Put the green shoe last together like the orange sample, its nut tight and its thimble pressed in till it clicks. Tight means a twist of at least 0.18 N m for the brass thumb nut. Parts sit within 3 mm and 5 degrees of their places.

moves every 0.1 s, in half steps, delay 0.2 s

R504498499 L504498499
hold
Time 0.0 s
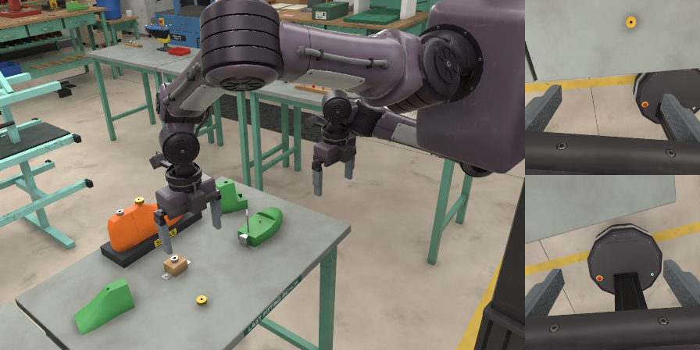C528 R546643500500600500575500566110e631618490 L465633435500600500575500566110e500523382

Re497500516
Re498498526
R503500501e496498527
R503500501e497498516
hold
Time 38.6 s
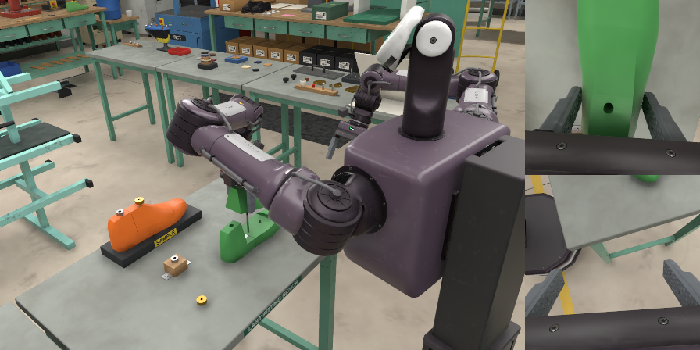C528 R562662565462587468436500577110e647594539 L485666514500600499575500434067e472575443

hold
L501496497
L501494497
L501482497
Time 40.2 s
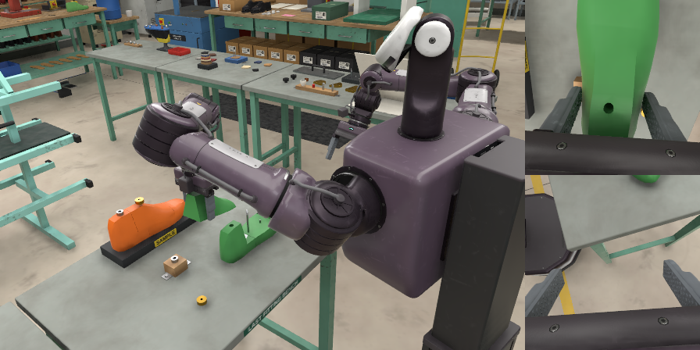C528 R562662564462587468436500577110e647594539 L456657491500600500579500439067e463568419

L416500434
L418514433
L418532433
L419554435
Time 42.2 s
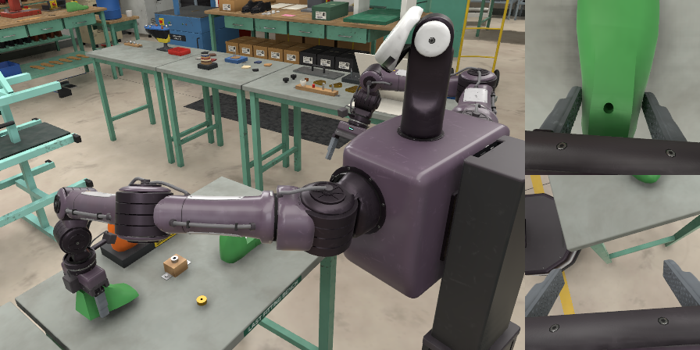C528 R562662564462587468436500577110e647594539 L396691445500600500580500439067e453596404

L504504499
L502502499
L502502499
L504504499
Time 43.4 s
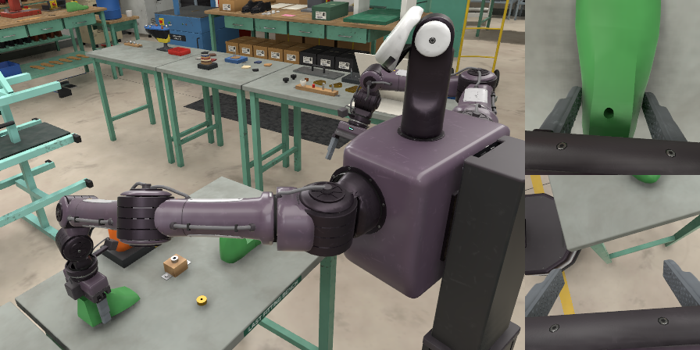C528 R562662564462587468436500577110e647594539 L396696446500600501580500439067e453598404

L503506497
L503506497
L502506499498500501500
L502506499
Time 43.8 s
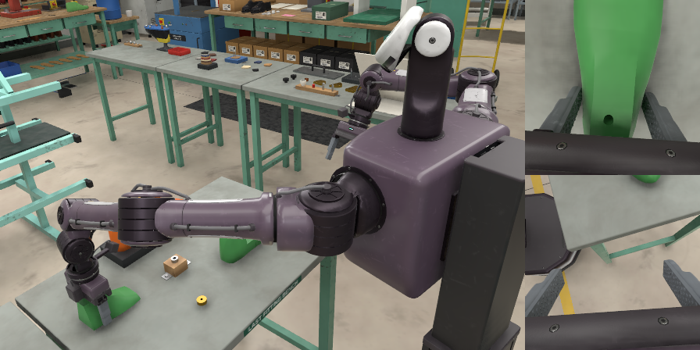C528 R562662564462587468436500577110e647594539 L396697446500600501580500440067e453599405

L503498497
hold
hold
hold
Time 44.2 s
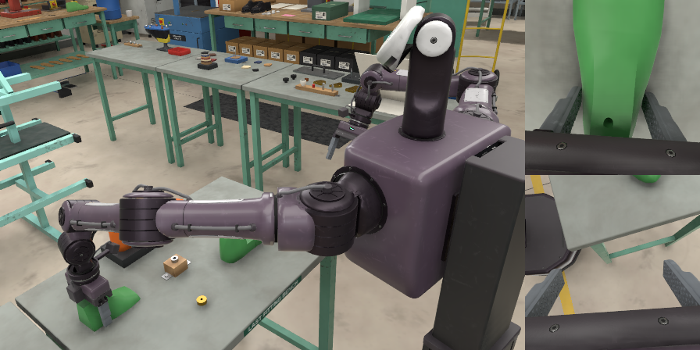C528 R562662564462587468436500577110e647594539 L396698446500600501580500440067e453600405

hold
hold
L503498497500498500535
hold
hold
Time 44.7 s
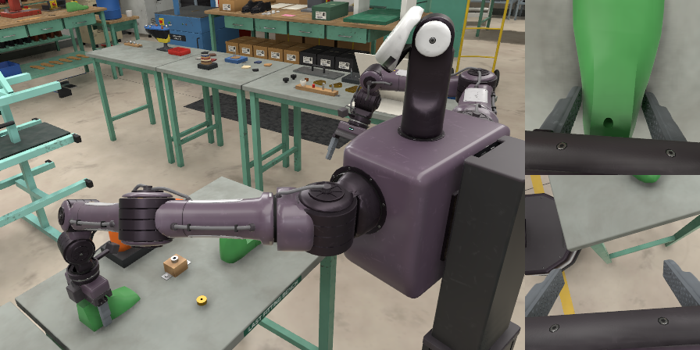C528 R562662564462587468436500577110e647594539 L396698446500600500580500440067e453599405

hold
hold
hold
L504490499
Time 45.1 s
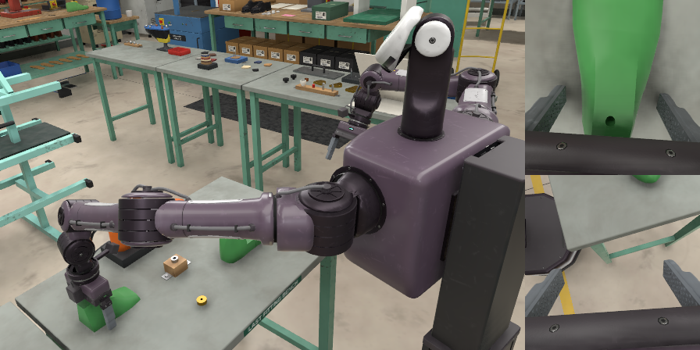C528 R562662564462587468436500577110e647594539 L396698445500600500580500440102e453599405

L504472499
L502456499
L502450499
L504450499
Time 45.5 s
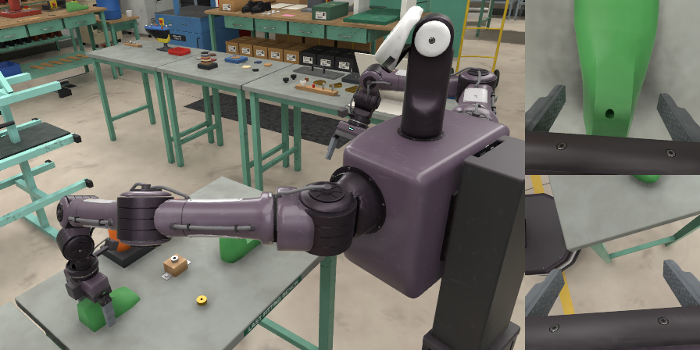C528 R562662564462587468436500577110e647594539 L396694446500600500580500440102e453598404

L503450497
L501452497
L502452499
L502452499
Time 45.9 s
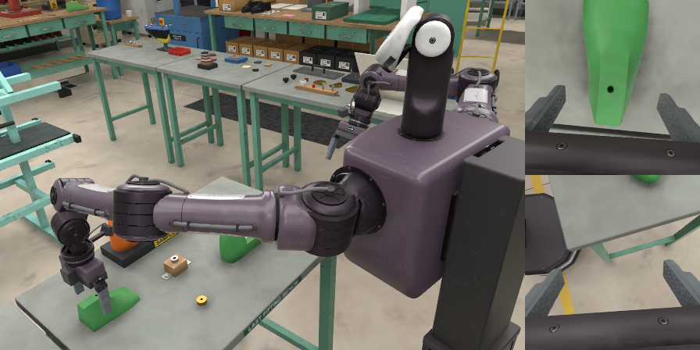C528 R562662564462587468436500577110e647594539 L396685445500600500580500440102e453593402

L504452499
L504458499
hold
L502494499
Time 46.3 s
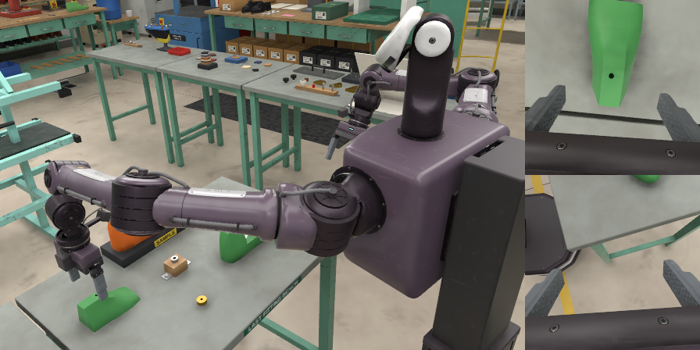C528 R562662564462587468436500577110e647594539 L396674445500600500580500440102e454589401

hold
L503498497
L503498497
L504504499
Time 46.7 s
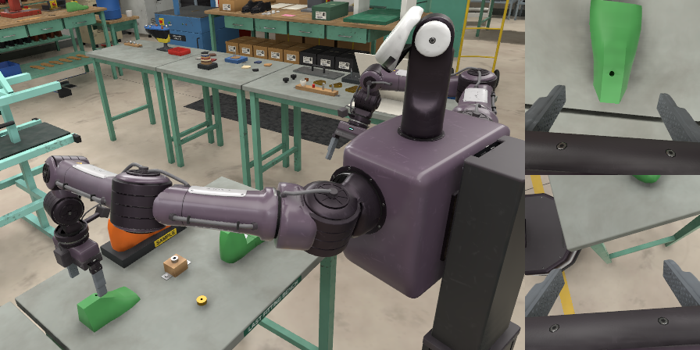C528 R562662564462587468436500577110e647594539 L396672446500600500580500440102e454588401

L504518501500502500500
L504530501
L504534501500502500500
L504528501
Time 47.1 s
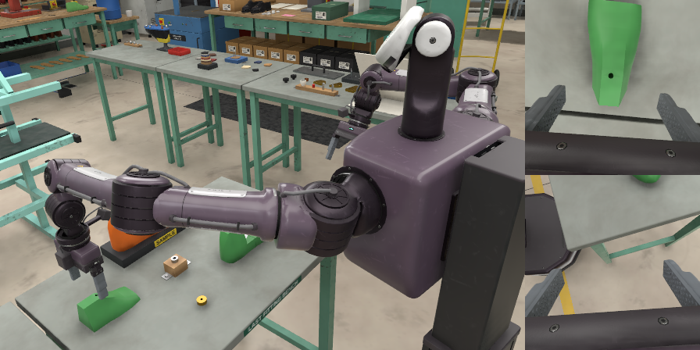C528 R562662564462587468436500577110e647594539 L397674446500600500580500439102e454589401

L504512499
hold
hold
hold
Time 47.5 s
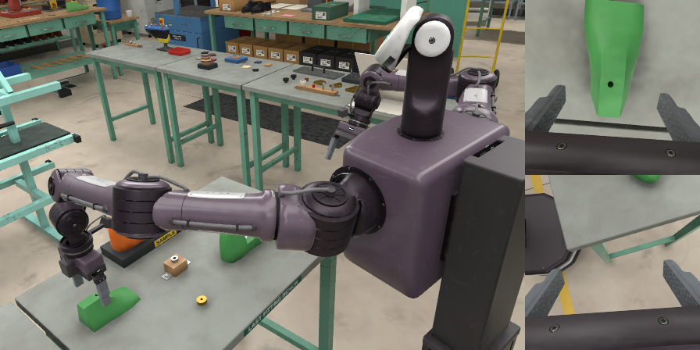C528 R562662564462587468436500577110e647594539 L397679446500600500579500439102e454591401

L502510499500500500486
L502522499
L504526499
L503526497
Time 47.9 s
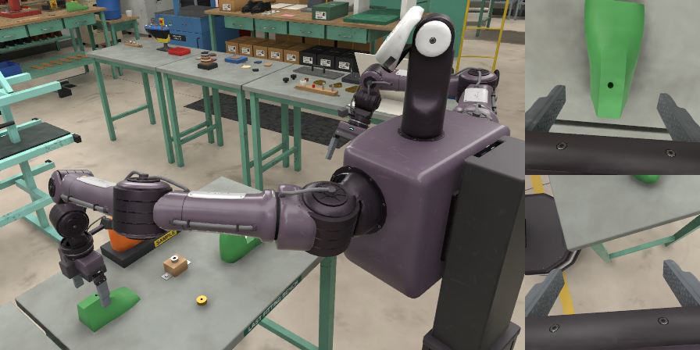C528 R562662564462587468436500577110e647594539 L397681446500600500579500439102e454592402

L503526497
L504526499
L502524499
L502524499
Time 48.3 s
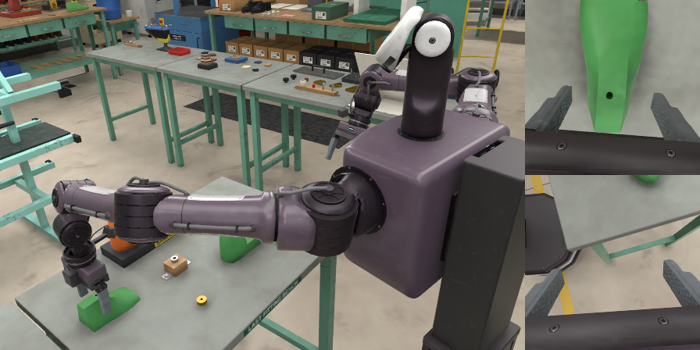C528 R562662564462587468436500577110e647594539 L397687446500600500579500439088e453595402

L502524499e502508518
L504524499
L504524499
L503524497
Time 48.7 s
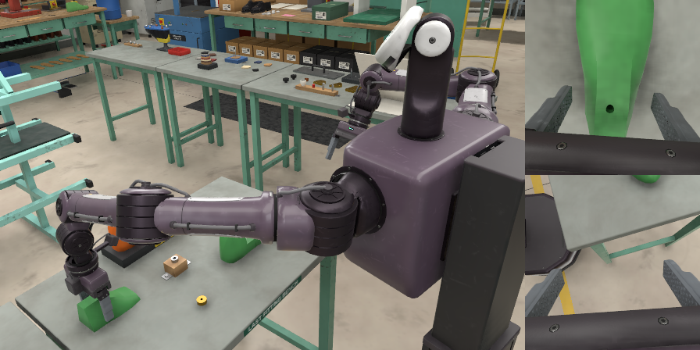C528 R562662564462587468436500577110e647594539 L397693446500600500579500439088e453597404

L501520497
L501514497
L502506499
hold
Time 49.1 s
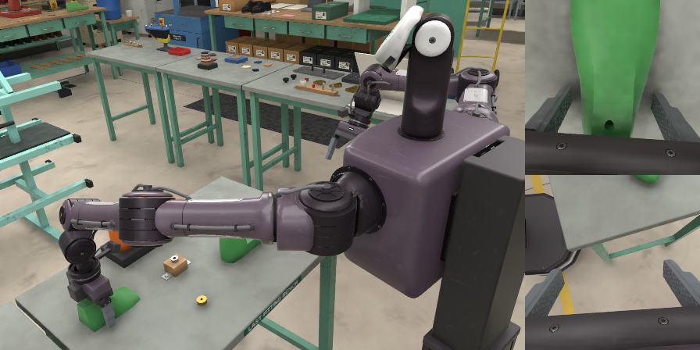C528 R562662564462587468436500577110e647594539 L397698446500600500579500439088e453599405

hold
hold
L503498497500500500462
hold
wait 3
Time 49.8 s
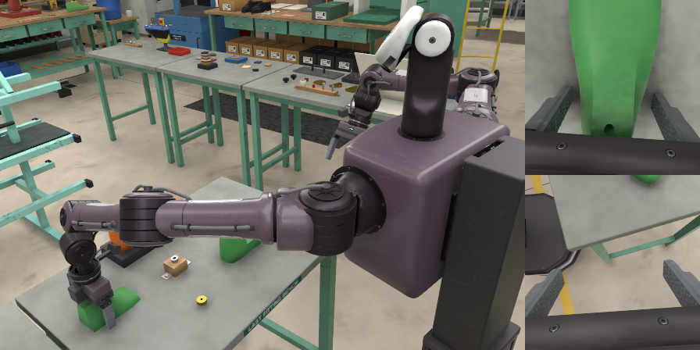C528 R562662564462587468436500577110e647594539 L397699446500600500579500439088e453600406

hold
hold
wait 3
L502484499
L504466501
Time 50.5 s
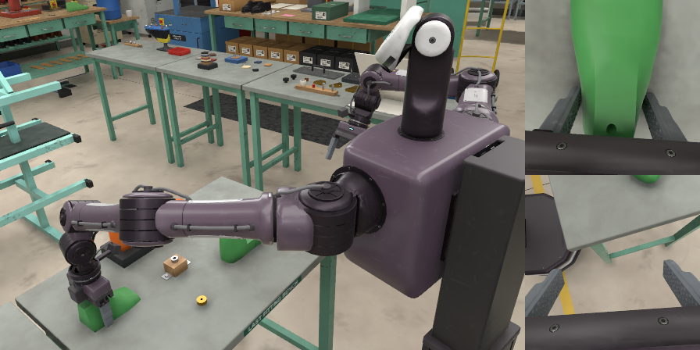C528 R562662564462587468436500577110e647594539 L397699446500600500579500439067e453600406

L516442509
L532420521
L553410537
L570410550
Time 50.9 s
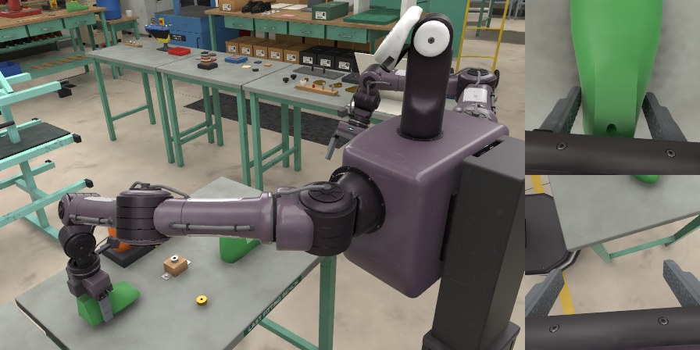C528 R562662564462587468436500577110e647594539 L398693447500600500579500439067e453597403

L579414558e506456504
L581422559e508452512
L582440561e508458525
L584464560e508466531
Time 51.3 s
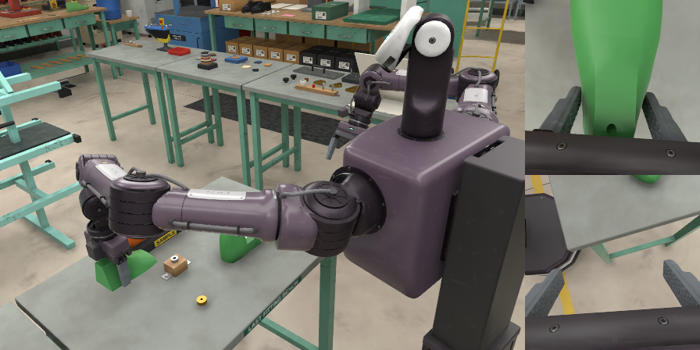C528 R562662564462587468436500577110e647594539 L411674457500600500579500439067e454587399

L584484560e507478538
L582492561e506488542
L582496561e510482549
L581498559e512482553
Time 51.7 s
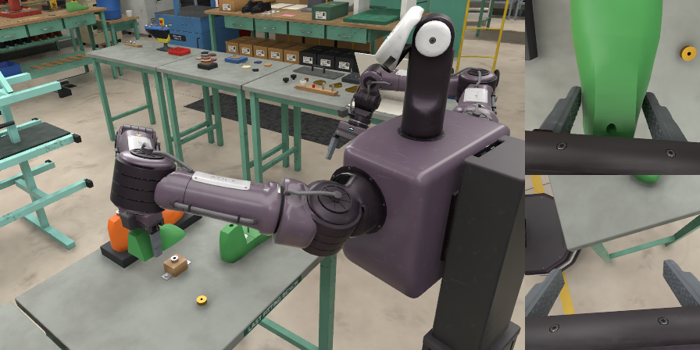C528 R562662564462587468436500577110e647594539 L429665471500600500579500439067e456580403

L581496559502498499500e511494556
L581496559e513496557
L579496560e517496562
L581496559e525486568
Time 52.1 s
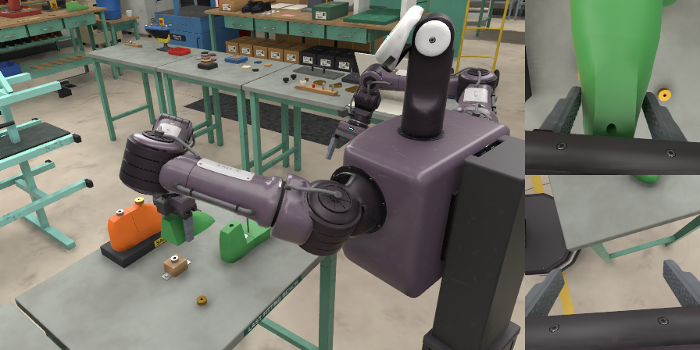C528 R562662564462587468436500577110e647594539 L447665485500600500580500440067e458577413

L581498559500500500500e530486570
L579496560e532494569
L579496558e531504567
L578498556e535506564
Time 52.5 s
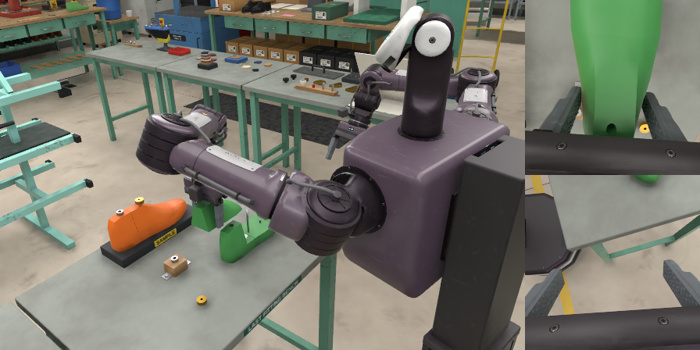C528 R562662564462587468436500577110e647594539 L465665498500600500580500440067e463574427

L567500549e535506558
L555502538
L533508523
L513514508
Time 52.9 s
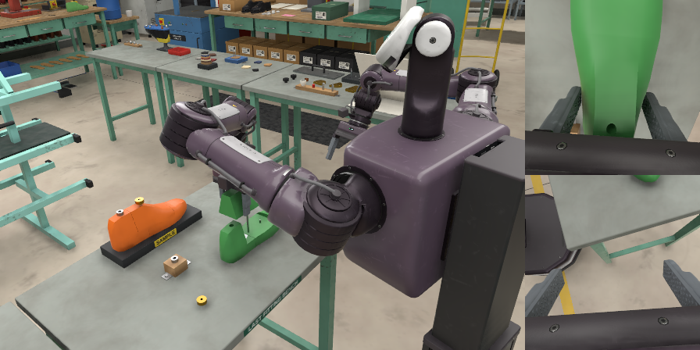C528 R562662565462587468436500577110e647594539 L482666511500600499580500440067e470574440

L504510499
hold
hold
hold
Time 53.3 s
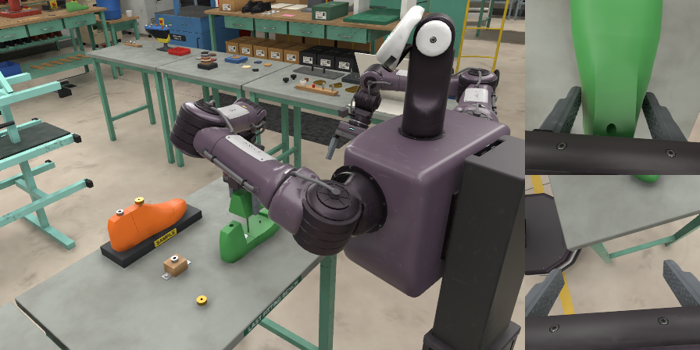C528 R562662564462587468436500577110e647594539 L486668515500600499580500440067e473576445

hold
hold
L499496496
L497496497
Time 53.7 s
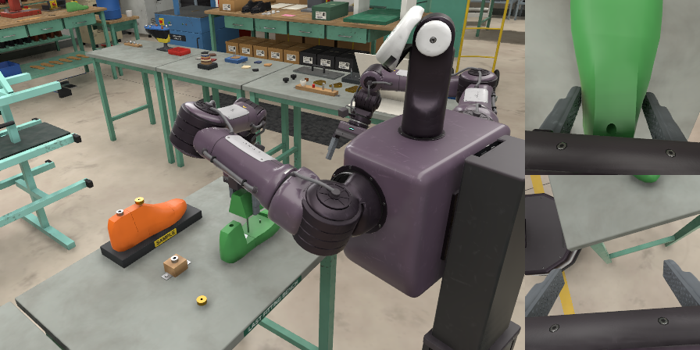C528 R562662564462587468436500577110e647594539 L486668515500600500580500440067e473576445

hold
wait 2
L501498497
L501502497502502499500
L499504498
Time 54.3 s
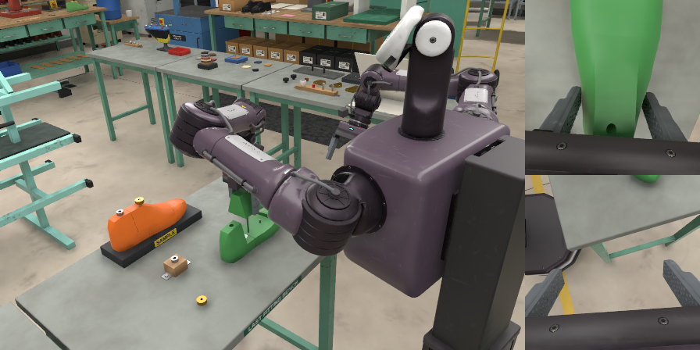C528 R562662564462587468436500577110e647594539 L486668515500600500580500440067e473576445

L499506498
L501506497
L501508497
L501508496
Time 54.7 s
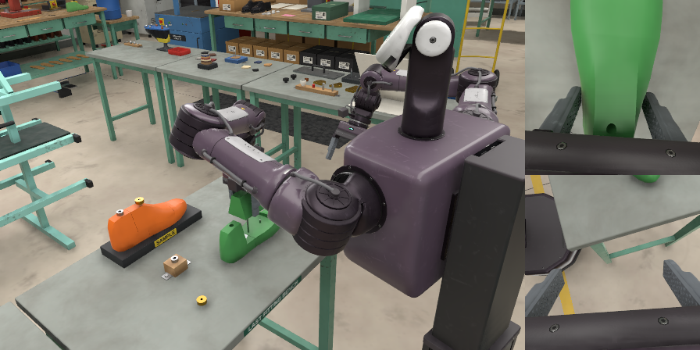C528 R562662564462587468436500577110e647594539 L486670515500600500579500439067e472577445

L501508496
L499506496
L499506498
L501506497
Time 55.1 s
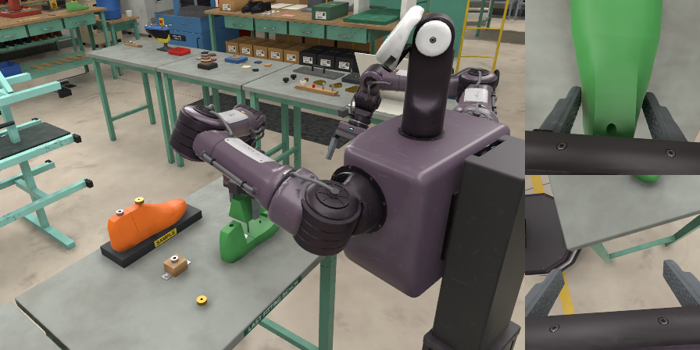C528 R562662564462587468436500577110e647594539 L486672515500600500579500439067e472579445

L501508497
L501508496
L501508496
L499508496
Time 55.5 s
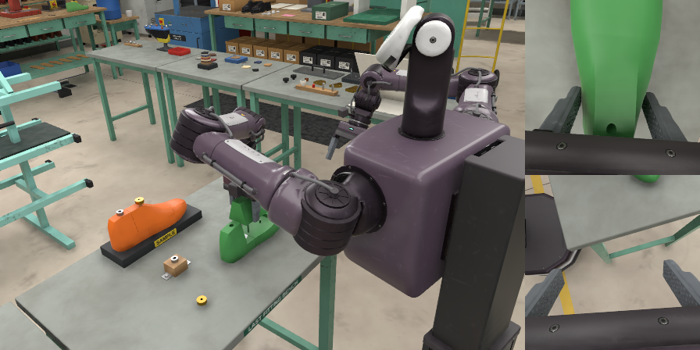C528 R562662564462587468436500577110e647594539 L486675515500600500579500439067e472580446

L501506497
L501506497
L501506496
L501508496
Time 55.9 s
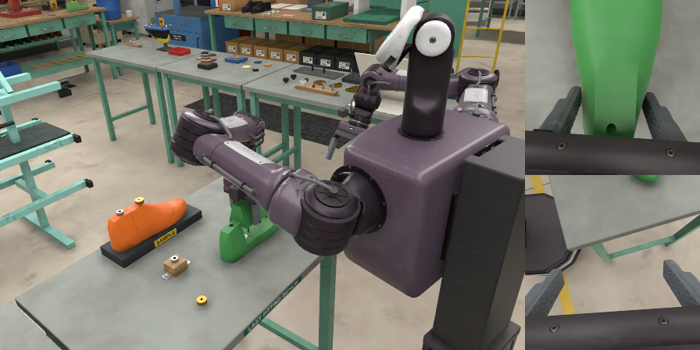C528 R562662564462587468436500577110e647594539 L486677515500600500579500439067e472581446

L499508498
L499508498
L501506496
L501506496
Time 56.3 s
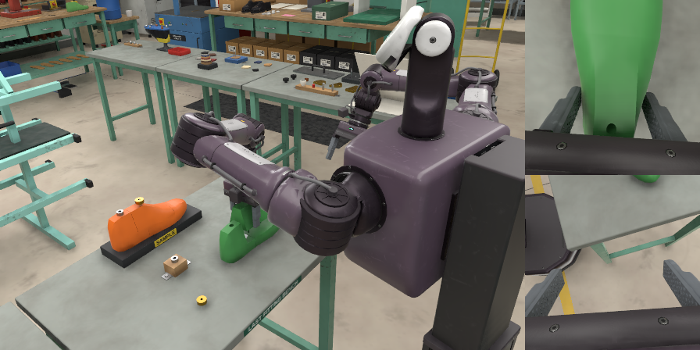C528 R562662564462587468436500577110e647594539 L486679515500600500579500439067e472583446

L499508498
L499508498
L501506497
L501506496
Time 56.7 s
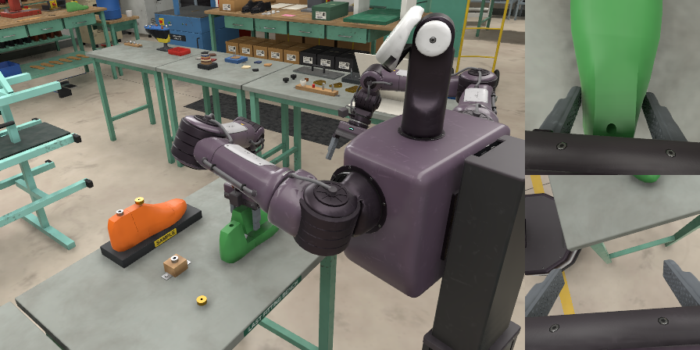C528 R562662564462587468436500577110e647594539 L486682515500600500579500439067e472584447

L501508496
L501508496
L501506497
L501506497
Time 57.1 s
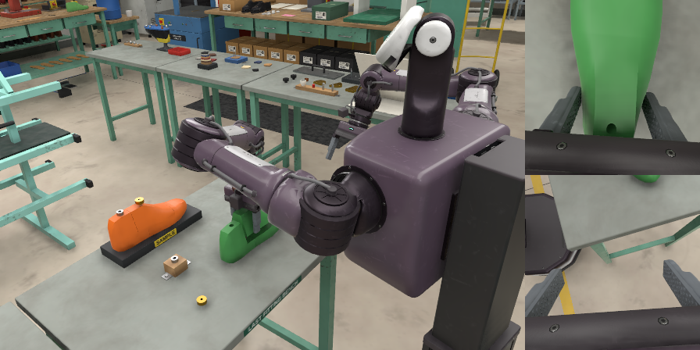C528 R562662564462587468436500577110e647594539 L486684515500600500579500439067e472585447

L499506498
L499508498e508502510
L501508497
L501506496
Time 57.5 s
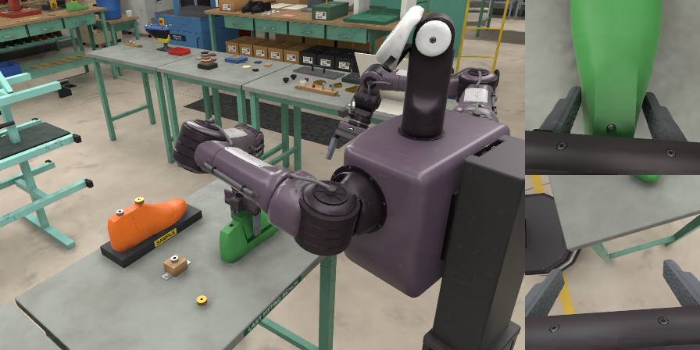C528 R562662564462587468436500577110e647594539 L486686515500600500579500439067e472587447

L501506496
L501508497
L501508497
L501504497
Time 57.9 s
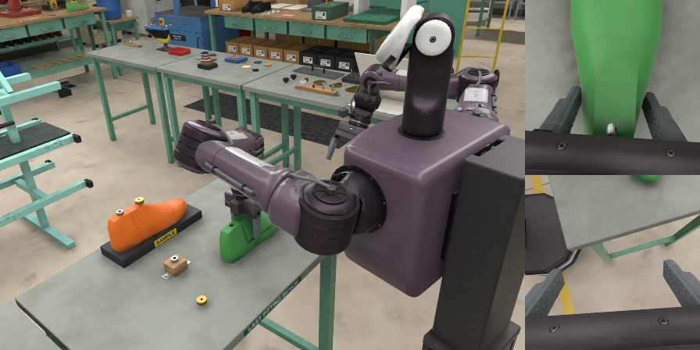C528 R562662564462587468436500577110e647594539 L486689515500600500579500439067e472587448

hold
hold
L501500496500500500521
hold
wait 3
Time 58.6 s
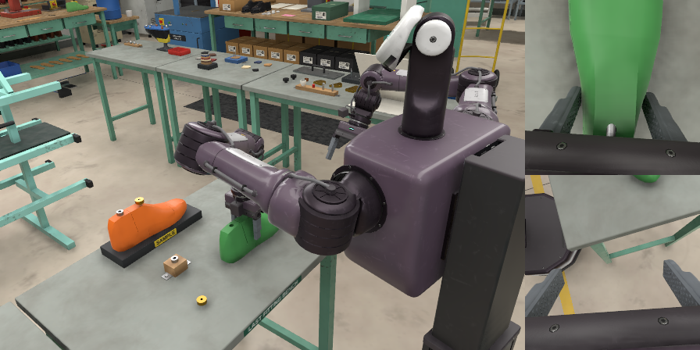C528 R562662564462587468436500577110e647594539 L486690515500600500580500439067e472588448

L499500498
hold
hold
L499490496
L499476496
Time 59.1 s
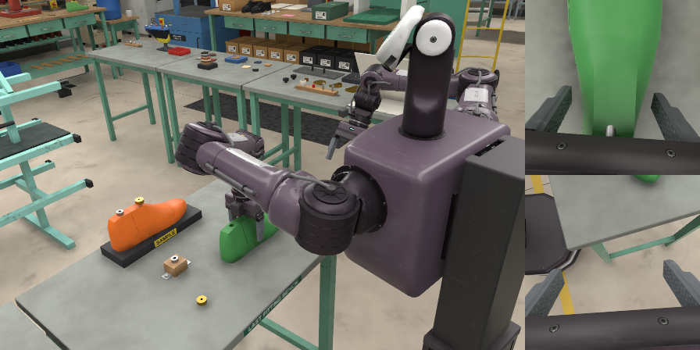C528 R562662564462587468436500577110e647594539 L486690515500600500579500439088e472588449

L495454487500498500500
L490430470500496500500
L477416446500490500500
L467416422500484500500e465452423
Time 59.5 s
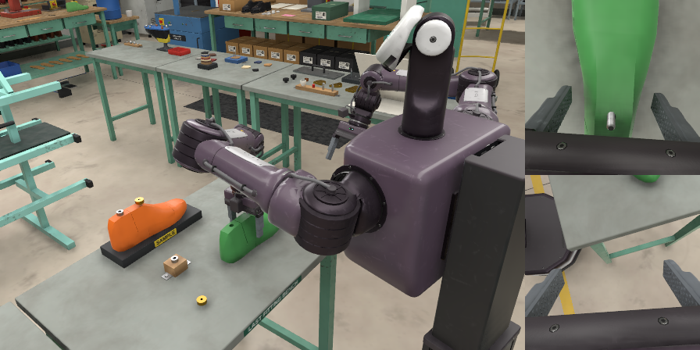C528 R562662565462587468436500577110e647594539 L486687515500600500580500439088e471585447

L460432408500478500500e463462411
L456458403500472500500e469472409
L456490401499468498500e475484414
L458520400497464499500e473508416
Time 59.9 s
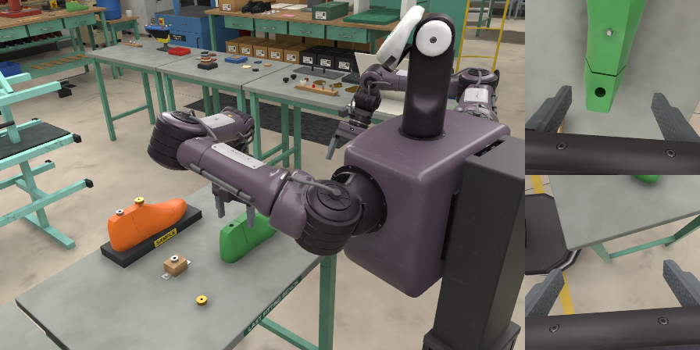C528 R562662564462587468436500577110e647594539 L479668499500600501586501449088e464576429

L458546402498462501500e475526420
L456566401500466500500e477546419
L456574403500472500500
L460576406500478500500
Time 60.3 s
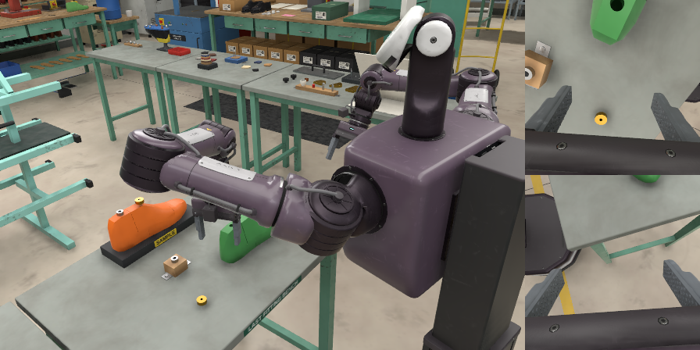C528 R562662564462587468436500577110e647594539 L470671478500600500597500474088e457576409

L467564422500484500500
L479542446500490500500
L488522472
L496508489498498501500
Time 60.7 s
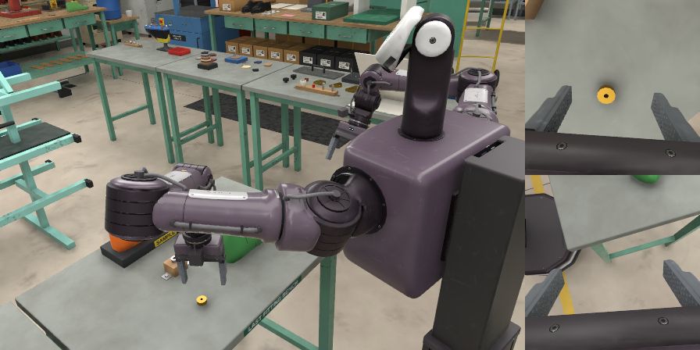C528 R562662564462587468436500577110e647594539 L461687459500600500600500491088e455587391

hold
L502498499500500500500
hold
L501504497500500500460e498508501
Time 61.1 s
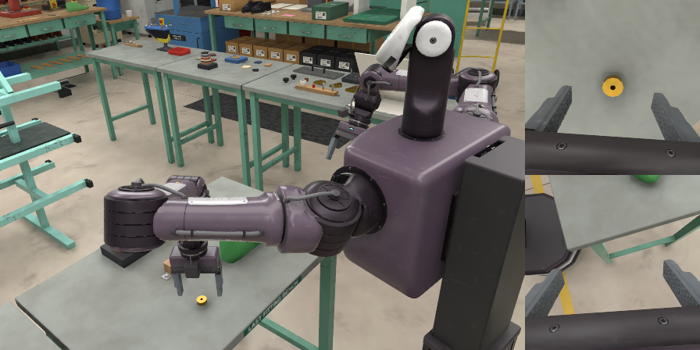C528 R562662564462587468436500577110e647594539 L459690455500600500600500494088e455588389

L500512500500500500460e497514503
L500520500500500500460e496518508
L501522502e496518508
L502522499
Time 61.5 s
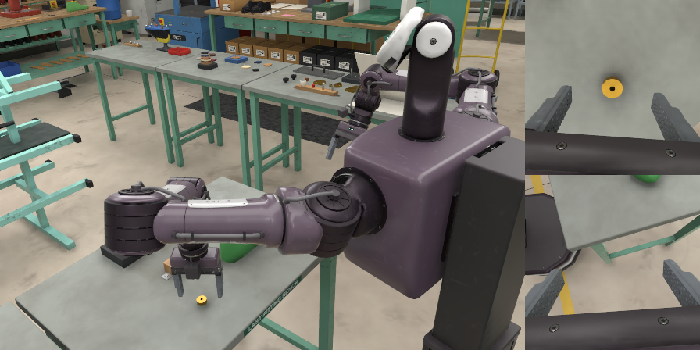C528 R562662564462587468436500577110e647595539 L459692455500600500600500494088e455590389

L502520499500500500471
L502516499
L501514497
L501510497
